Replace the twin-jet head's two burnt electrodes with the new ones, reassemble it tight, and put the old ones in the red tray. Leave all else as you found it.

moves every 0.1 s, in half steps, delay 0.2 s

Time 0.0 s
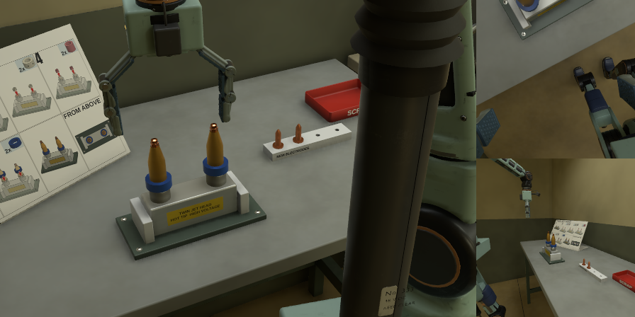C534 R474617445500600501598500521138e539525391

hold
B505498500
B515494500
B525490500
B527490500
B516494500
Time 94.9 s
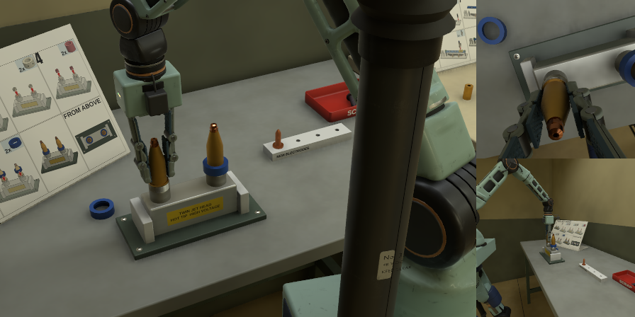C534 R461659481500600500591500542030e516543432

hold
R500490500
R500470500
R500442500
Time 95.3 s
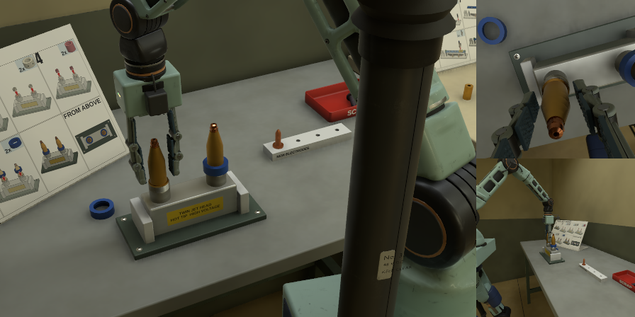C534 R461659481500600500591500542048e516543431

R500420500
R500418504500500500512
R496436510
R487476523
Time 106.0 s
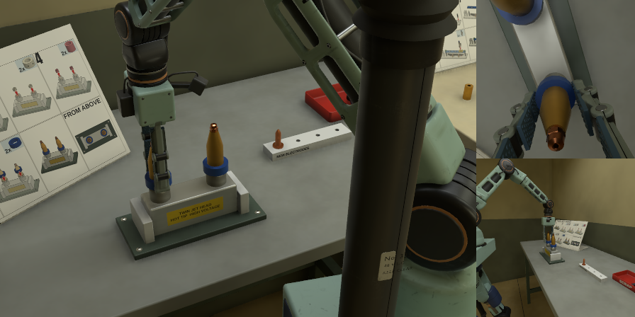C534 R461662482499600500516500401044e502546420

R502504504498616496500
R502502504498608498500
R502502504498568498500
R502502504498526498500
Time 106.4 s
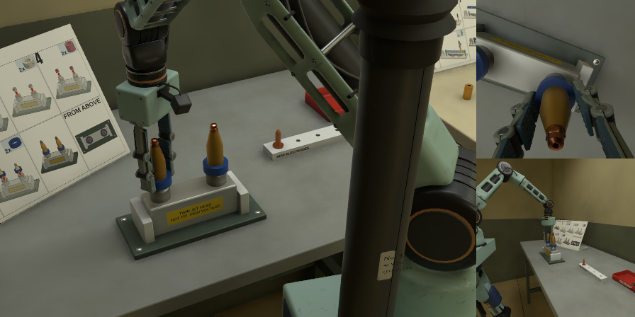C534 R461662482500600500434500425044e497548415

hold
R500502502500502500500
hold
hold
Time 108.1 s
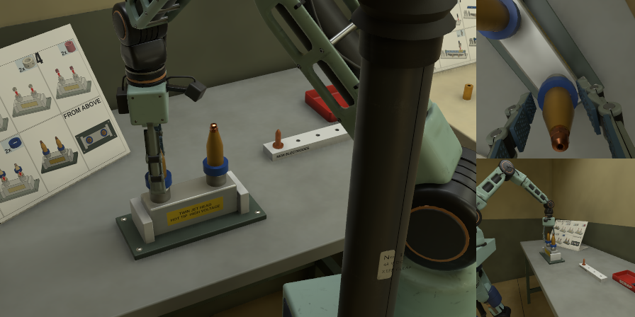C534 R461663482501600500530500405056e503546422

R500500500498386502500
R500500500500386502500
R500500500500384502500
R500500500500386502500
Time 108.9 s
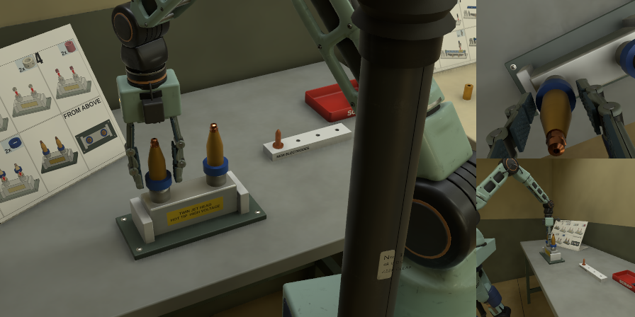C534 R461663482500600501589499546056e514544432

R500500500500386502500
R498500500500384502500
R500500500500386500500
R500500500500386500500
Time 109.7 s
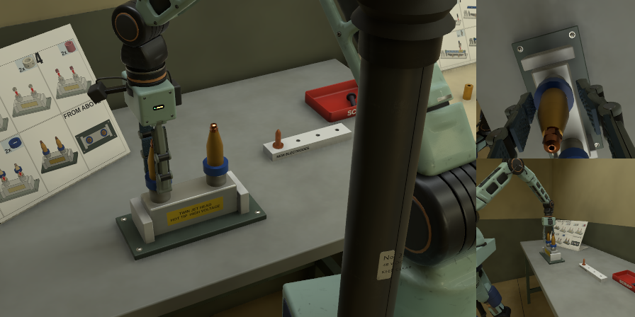C534 R461663482500600500440500580056e524547443

R500500500500384502500
R500500500500384500500
R500500500500386500500
R500500500500388502500
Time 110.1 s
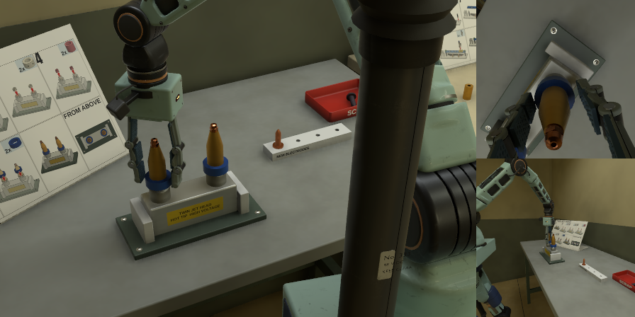C534 R461663482500600500400500503056e529550448

R498500500500388502500
R500500498500394502480e517516521
R500500500500434500500
R500500500500478500500
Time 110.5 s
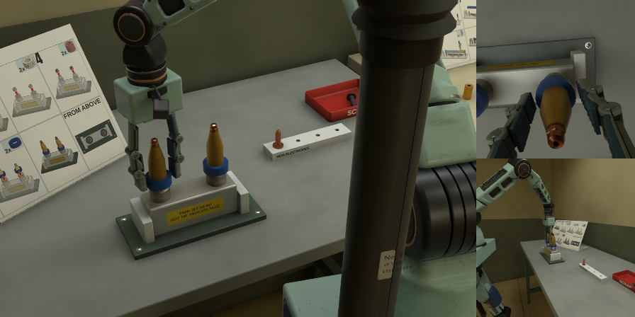C534 R461663482500600500431500427055e534553454

hold
hold
R500500500500500500500
R500500502500508500500
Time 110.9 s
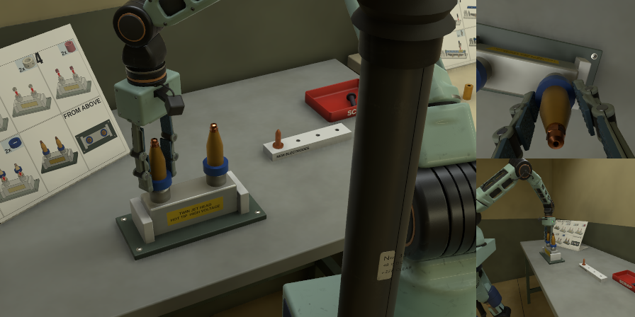C534 R461663482500600500439500421046e534554454

R500500500500548500500
R500500500500592500500
R500500500500612498500
R500500500500616498500
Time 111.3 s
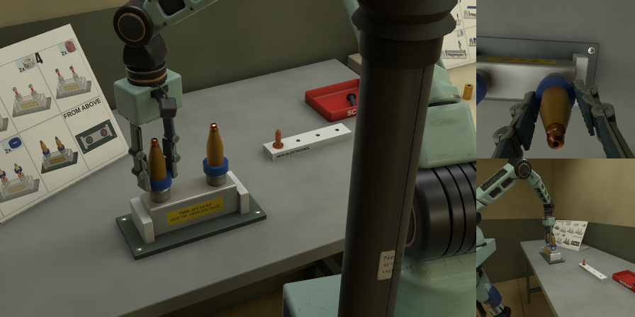C534 R461663482500600500415500447046e532552452

R500500500500616498500
R498502500498616498500
R498502500498614498500
R498502500498616496500
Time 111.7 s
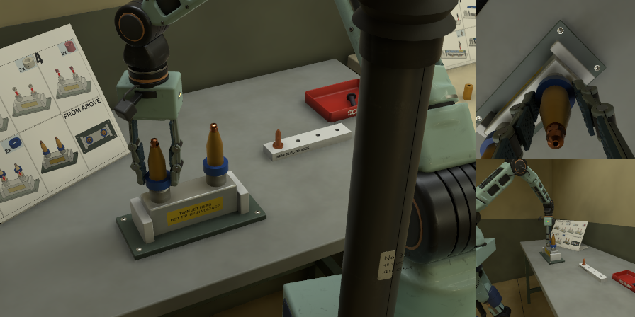C534 R461663482499600500405499531046e527548446

R496502500500618496500
R496502500498616496500
R496502502498614498500
R496502502498616498500
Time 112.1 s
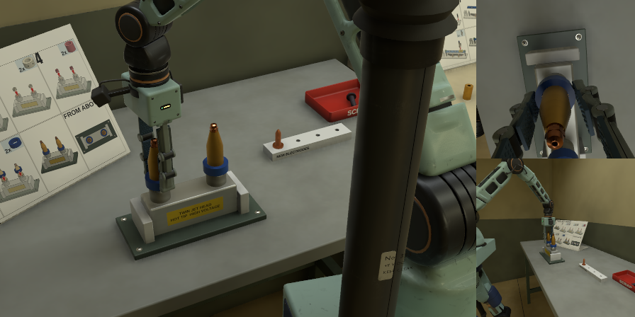C534 R462663482499600501462499593046e522546440

R496502502498616498500
R496502504498616498500
R496502504498616500500
R496502504500616500500
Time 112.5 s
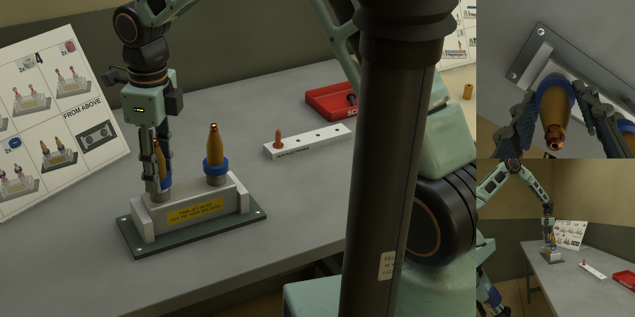C534 R461662482500600500547499588046e517545435

R496502506500616500500
R498502506500614500500
R498502506502614498500
R498502506502616498500
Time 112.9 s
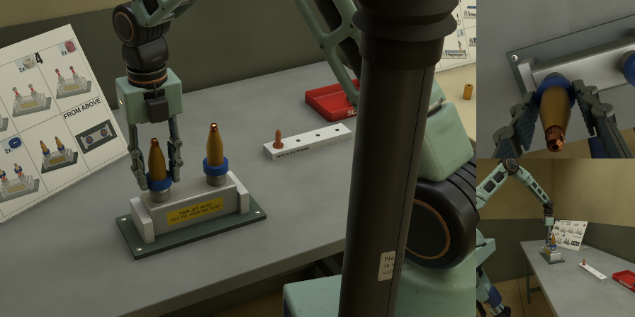C534 R461662481500600499598500520046e512544430

R500502506502618498500
R500500506502614496500
R500500506500614496500
R502500506500614496500
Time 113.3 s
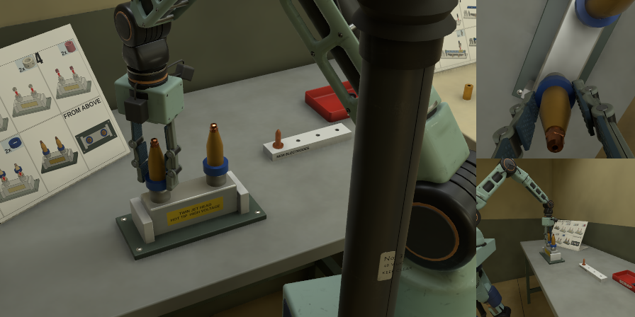C534 R461663481499600500578501438046e507545425

R502500506500614496500
R502500506498618496500
R502500504498616496500
R502500504498614498500
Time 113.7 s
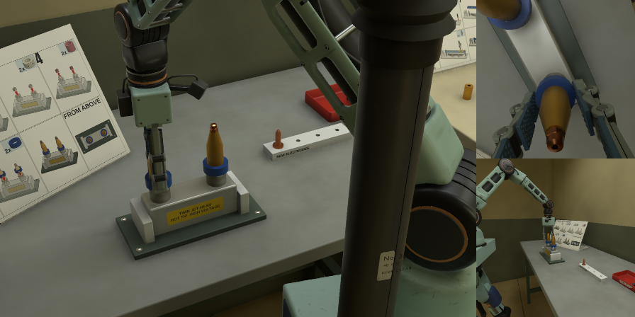C534 R461663482499600501503501400046e502546420

R502500504498614498500
R502500504498608498500
R502500504500568498500
R502500502500524500500
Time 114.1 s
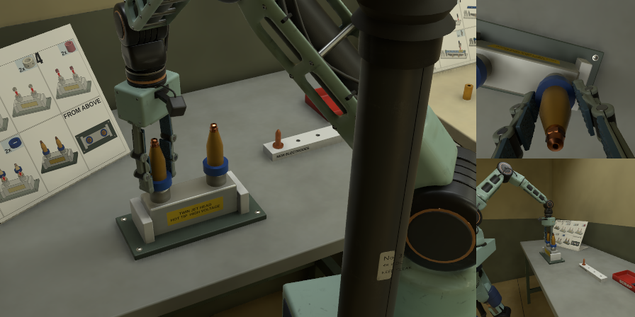C534 R461663482500600500427500432046e496549415

R502500502500504500500
hold
R502500502500498500514
R502500502500500500510
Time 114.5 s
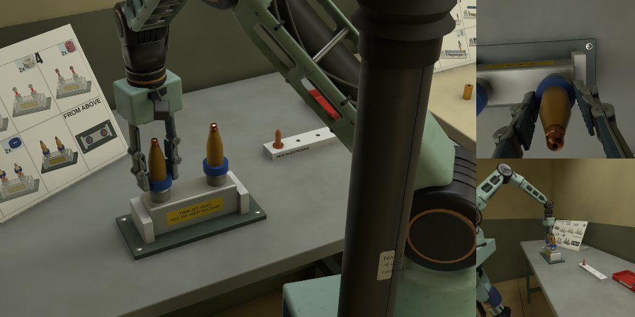C534 R461663482500600500420500440046e496549415

hold
hold
R500500500500490500500
R500500500500450500500
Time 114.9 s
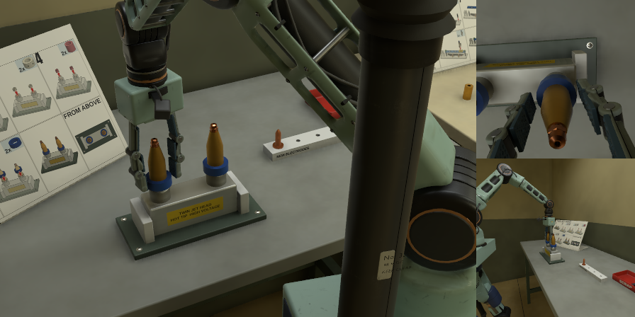C534 R461663482500600500420500440056e496549415

R500500500500408500500
R500500500500388500500
R500500500500386500500
R500500498498384502500
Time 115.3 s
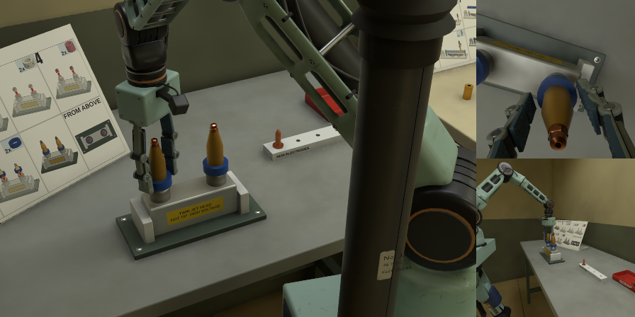C534 R461663482500600500466500406056e499547418

R500500500498386502500
R500500500500386502500
R500500500500386500500
R500500500500384500500
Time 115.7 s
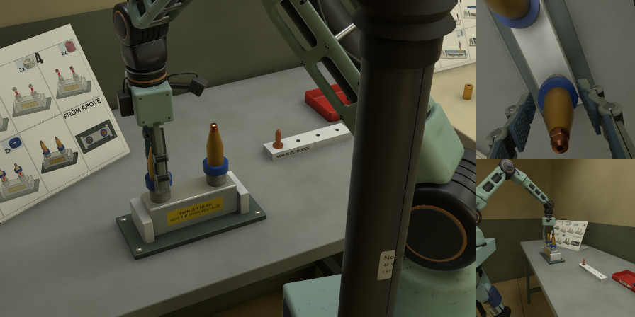C534 R461663482500600500550500413056e505546423

R500500500498382502500
R500500498498384502500
R500500500500384502500
R500500500500384502500
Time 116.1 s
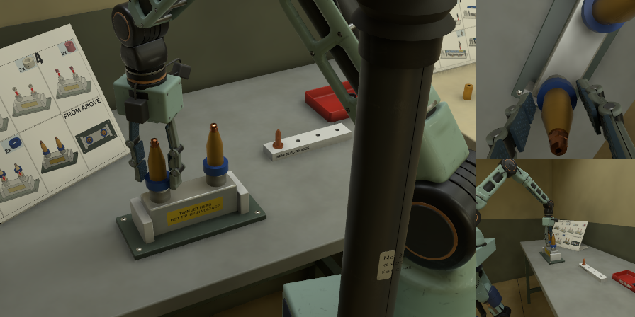C534 R461663482500600500598500482056e510545428

R500500500500382500500
R500500500500382500500
R500500500498386500500
R500500500498386502500
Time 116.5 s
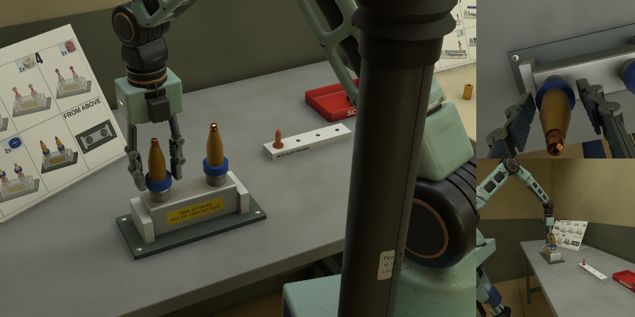C534 R461663482500600501576499565056e515545433

R500500500500384502500
R500500500500384502500
R498500500500384502500
R500500500500386502500
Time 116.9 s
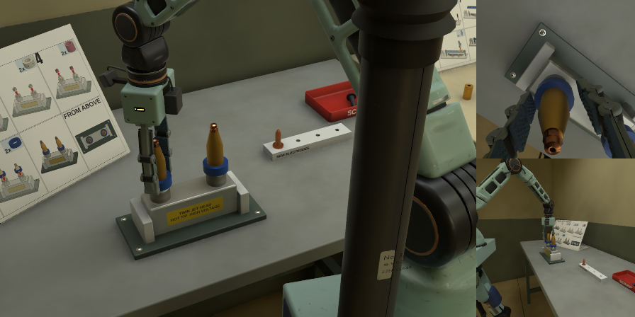C534 R461663482500600500500500600056e520546439

R502500498500384500500
R500500500500384500500
R498500502500384502500
R500498500500384502500e519510523
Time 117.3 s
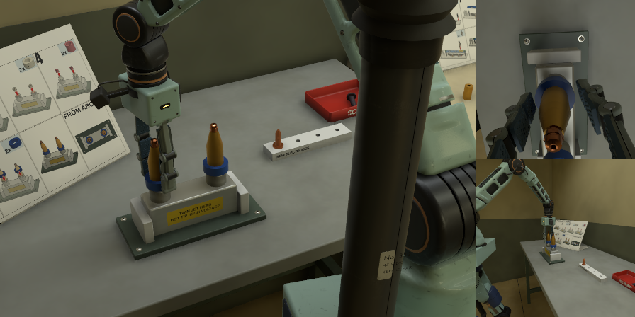C534 R461663482500600500423500564056e525547444

R502500498500386502500
R500500500500386502500
R500500502500384502500
R500500500500386502500
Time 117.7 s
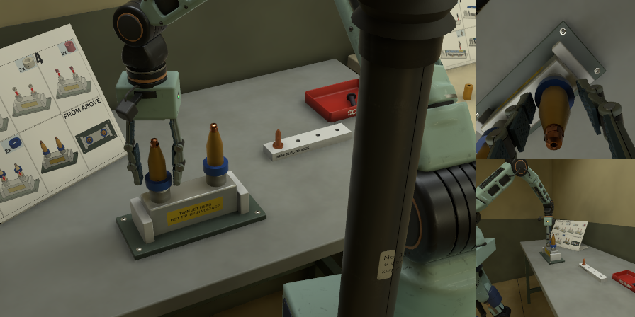C534 R461663482500600500402500482056e530550449

R500500498500392500480
R500500500500432500500
R498500502500476500500
hold
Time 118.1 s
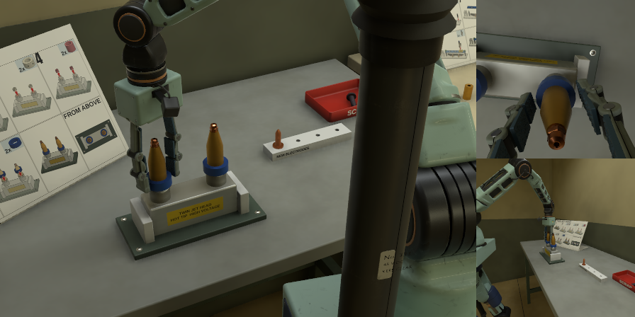C534 R461663482500600500438500422048e534554455

hold
hold
R500500500500510500500
R502500500500550500500
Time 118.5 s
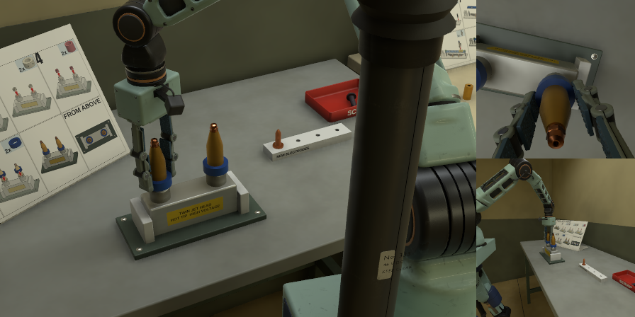C534 R461663482500600500439500421045e534554455

R500500500500592498500
R500500500500610498500
R500500500500614498500
R500500500500618498500
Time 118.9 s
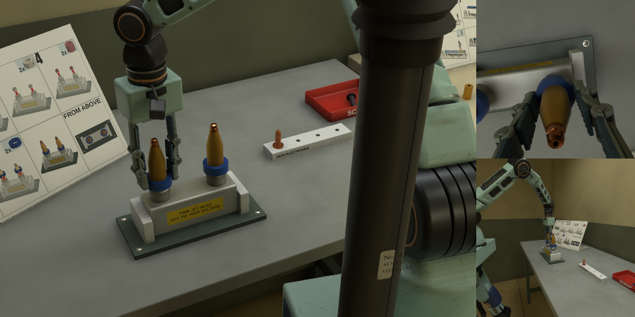C534 R461663482500600500406500466045e531551451

R498500500500616498500
R498500500498616496500
R498500500498616496500
R496500500498618496500
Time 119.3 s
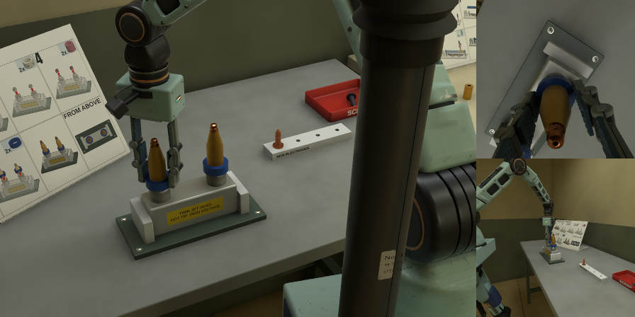C534 R461663482499600500414499550045e526547445

R496500500498614496500
R496500502498614496500
R496500502498616496500
R494500502496614498500
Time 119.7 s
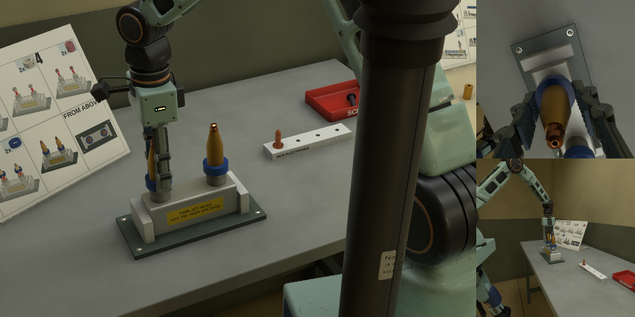C534 R462663482499600501484499599045e521545438

R496500504498614498500
R496500504498616500500
R496502506498616500500
R496502506498614500500
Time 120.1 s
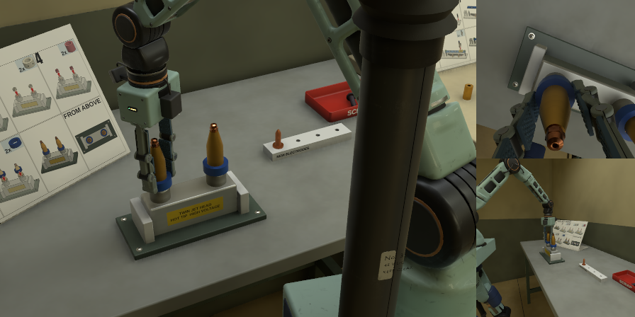C534 R461663482500600501565499576045e516544433

R498500506500614500500
R498500506500618500500
R498500506502618498500
R500500508502614498500
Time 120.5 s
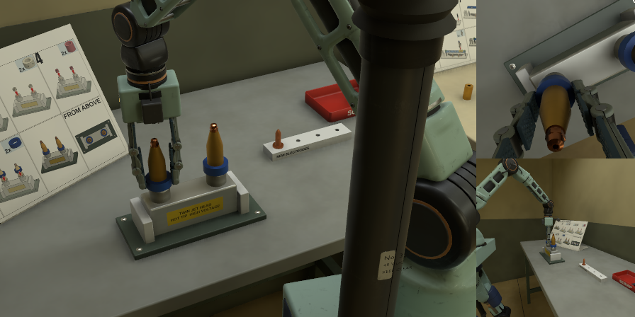C534 R461663481500600500600500498045e511544429

R500500508500614498500
R500500506500614496500
R502500506500616496500
R502500506500616496500
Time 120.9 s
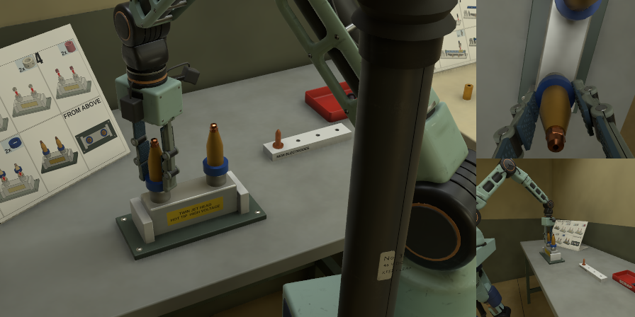C534 R461663481499600500564500423044e506545424

R502500506500616496500
R502500504498616496500
R502500504498616496500
R502500504498618496500
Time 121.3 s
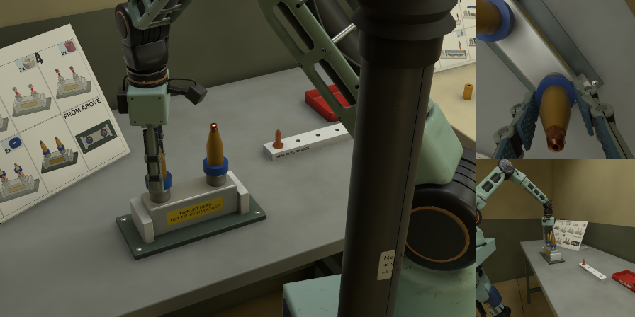C534 R461663482499600500482500402045e501546419

R502500504498608496500
R502500502498566498500
R502500502
R502500502500504498500
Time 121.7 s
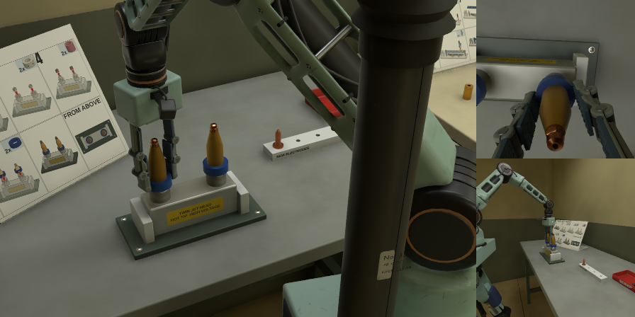C534 R461663482499600500421500439045e496549415

hold
hold
R502500502500498500515
R502500502500498500511
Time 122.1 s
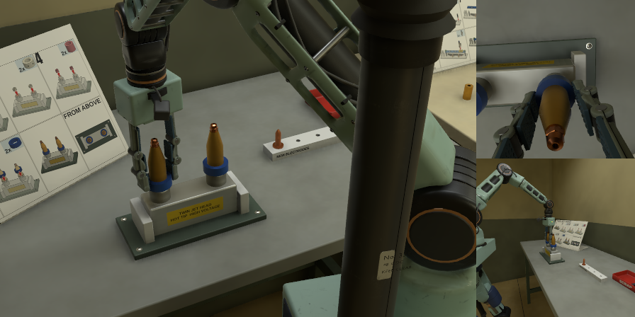C534 R461663482500600500420500440044e496549415

hold
hold
R500500498500492498500
R500500500500452500500
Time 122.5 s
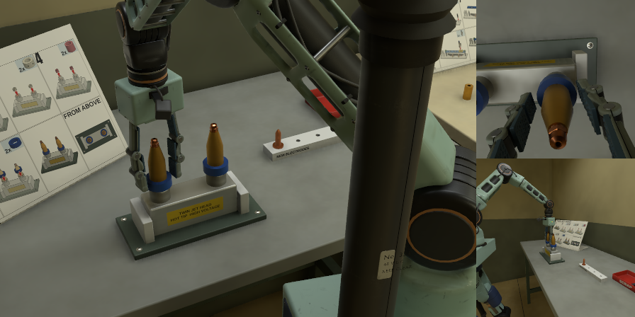C534 R461663482500600500420500440056e496549415

R500500500498408500500
R500500500498390500500
R500500500500386502500
R500500498500386502500
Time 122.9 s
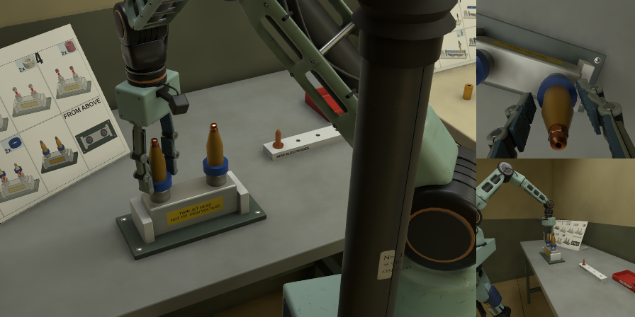C534 R461663482501600500466500406056e499547419

R500500500500386502500
R500500500498384500500
R500500500498384500500
R500498500500382502500
